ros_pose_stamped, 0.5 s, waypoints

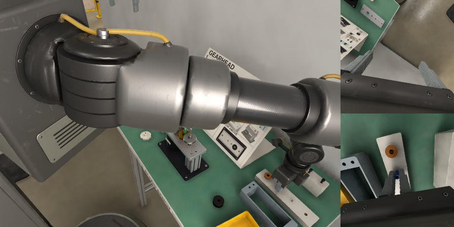R 437 -556 861, 0 0 -100, 92 -40 0, 11. L 583 188 1256, 0 0 -100, 0 100 0, 110. Base. Camera -92 -473 1554, 61 41 -68, 55 -83 0
right_pose: {position: {x: 0.4369, y: -0.5563, z: 0.8607}, orientation: {x: -0.837, y: -0.547, z: -0.001, w: 0.000}}
right_gripper: {position: 0.0110}
left_pose: {position: {x: 0.5825, y: 0.1881, z: 1.2564}, orientation: {x: 0.000, y: -1.000, z: 0.000, w: 0.000}}
left_gripper: {position: 0.1100}
base: {forward: 0.0000, left: 0.0000, turn_left: 0.000}

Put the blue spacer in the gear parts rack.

right_pose: {position: {x: 0.4371, y: -0.5566, z: 0.8578}, orientation: {x: -0.837, y: -0.547, z: -0.002, w: 0.000}}
right_gripper: {position: 0.0076}
left_pose: {position: {x: 0.5824, y: 0.1881, z: 1.2564}, orientation: {x: 0.000, y: -1.000, z: 0.000, w: 0.000}}
